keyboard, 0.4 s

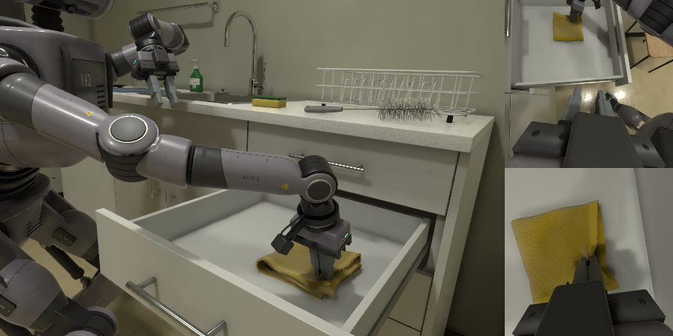R 152 347 565, 22 94 26, 76 1 -65, 6. L -202 65 811, 35 82 -45, -80 0 -61, 28. Camera 998, 1 26 97, 100 -5 0

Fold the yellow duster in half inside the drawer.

R> a6 r33 w1 x2
